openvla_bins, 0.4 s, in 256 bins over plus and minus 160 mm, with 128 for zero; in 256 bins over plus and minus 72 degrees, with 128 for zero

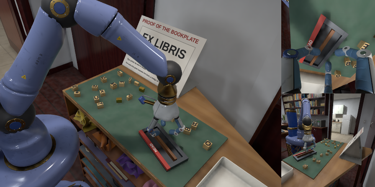R 86 138 764, 1 79 62, 84 -34 42, 39, tips 0 -30 133, 23 14 133, -23 14 133. Base. Camera 642, 4 -78 -62

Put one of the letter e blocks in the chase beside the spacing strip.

150 95 173 129 114 121 72 128 129 128 128 128 128 128 128 128 128 128 128
